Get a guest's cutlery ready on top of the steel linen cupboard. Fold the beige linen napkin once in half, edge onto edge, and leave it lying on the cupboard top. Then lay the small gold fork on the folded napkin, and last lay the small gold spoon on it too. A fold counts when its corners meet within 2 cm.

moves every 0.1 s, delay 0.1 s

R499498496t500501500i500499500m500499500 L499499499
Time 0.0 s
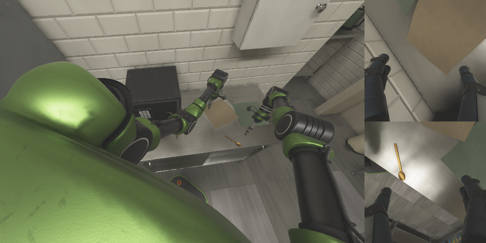C559 R614676348500600500560500580126t500425646i512574647m488574647e590583291 L561676404529588538447548430126t500575645i512426647m488426647e502630326

R498498500502498500500t500509500i500491500m500491500 L500498500500497499500
R498499505505494501500t500512500i500488500m500488500 L502497502501492498500
R497499514510487502500t500511500i500489500m500489500 L504496504501486496500
R495499523515480503500t500510499i500490499m500490499 L505496506502481495500
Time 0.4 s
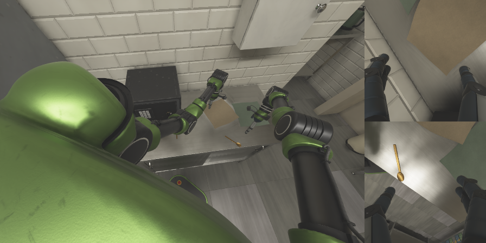C559 R614676349499600502558499582112t500435646i512564647m488564647e590583290 L561675404528587540451549428126t500575645i512426647m488426647e502630326

R494498529518475503500t500511500i500489500m500489500e491529493 L505495506501478494500
R492496531520472502500t500511500i500489500m500489500e492527496 L504495505500478494500
R491495529520470502500t500512500i500488500m500488500 L503495504500478494500
R489492528520468501500t500511500i500489500m500489500 L503496503499478494500
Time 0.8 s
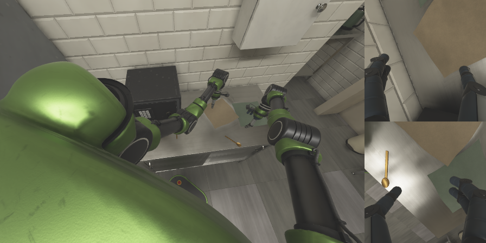C559 R612675360493598520534483592087t500447646i512551647m488551647e588591289 L563674407523585547472552419126t500575645i512426647m488426647e502629326

R488491525519466500500t500511500i500489500m500489500 L503497502499477494500
R487490523518465499500t500503500i500498500m500498500 L503497501498476494500
R486489520517464499500t500513498i500490499m500490499 L503496500497476494500
R486488517516463498500t500504500i500496500m500496500 L503497498496476494500
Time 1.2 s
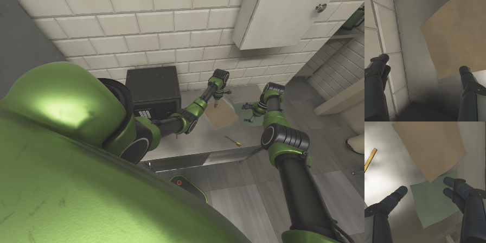C559 R608673371480591536494462592066t500458646i512541647m488541647e585598288 L564673408515585551500551414126t500575645i512426647m488426647e503629326

R486488513515463497500t500513498i500490499m500490499 L503497497495477494500
R486487509514463495500t500498500i500501500m500501500 L503497496495477494500
R487487506513462494500t500497500 L503497495494477494500
R487488503511462493500t500494501 L503497493493477494500
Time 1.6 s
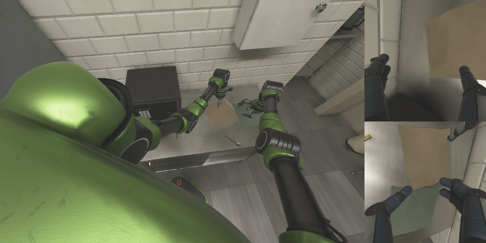C559 R603669375467586539457450575055t500464645i512536646m488536646e582605285 L565673407508587549526546415126t500575645i512426647m488426647e503628327

R488488500510462492500 L503498492493477494500
R490489497509462491500 L504498491492477495500
R492489495508462490500 L504498490492478495500
R494489492506462488500 L505498489491478495500
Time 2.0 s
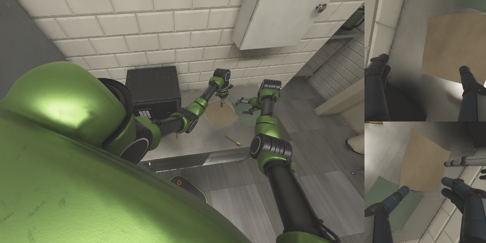C559 R600666375460585534429448548060t500461645i512538646m488538646e579609284 L566672405502590543547538420126t500575645i512426647m488426647e504628327

R496488490505463487500 L505498488490478494500
R498489488504463485500 L506497487489478494500
R501488487503463484500 L506497486489478495500
R503488485501464483500 L507497485488479495500
